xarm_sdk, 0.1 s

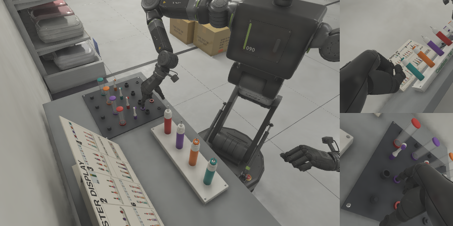R 343 -355 30, -6 3 -100, 89 -45 -7, 67, tips 15 -12 123, 15 96 126, 6 44 74, -10 40 66, -21 39 59. L 387 249 118, 55 -57 -61, -25 59 -77, 0, tips 35 -65 102, 21 -42 64, 6 -40 64, -10 -38 59, -22 -37 55. Base. Camera 916 159 741, -57 -40 -72, -59 80 2
right.set_servo_cartesian([343.3, -354.8, 30.2, -176.0, 0.1, 63.3])
right.set_gripper_position(596)
right.move_thumb(15.0, -12.3, 122.9)
right.move_index(15.4, 96.3, 126.2)
right.move_middle(6.4, 43.6, 74.0)
right.move_ring(-10.3, 40.1, 66.2)
right.move_little(-20.9, 39.1, 59.2)
left.set_servo_cartesian([386.7, 248.9, 117.9, -128.2, 10.6, -144.1])
left.set_gripper_position(0)
left.move_thumb(34.7, -65.1, 102.2)
left.move_index(20.7, -42.2, 63.7)
left.move_middle(5.8, -39.8, 64.2)
left.move_ring(-9.9, -37.7, 58.8)
left.move_little(-22.1, -37.4, 54.9)
base.move(0.0, 0.0, 0.0)

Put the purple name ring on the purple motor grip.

right.set_servo_cartesian([348.8, -358.0, 36.8, -176.5, -0.1, 64.8])
right.set_gripper_position(512)
right.move_thumb(15.0, -3.3, 124.9)
right.move_index(15.4, 95.3, 126.2)
right.move_middle(6.5, 43.6, 73.4)
right.move_ring(-10.4, 40.1, 66.3)
right.move_little(-20.7, 39.2, 59.2)
left.set_servo_cartesian([386.6, 248.9, 117.9, -128.2, 10.5, -144.1])
left.move_thumb(34.7, -64.9, 101.4)
left.move_middle(5.8, -39.8, 64.1)
left.move_ring(-10.0, -37.7, 58.7)
left.move_little(-21.7, -37.1, 54.9)
base.move(-0.1, 0.0, 0.0)
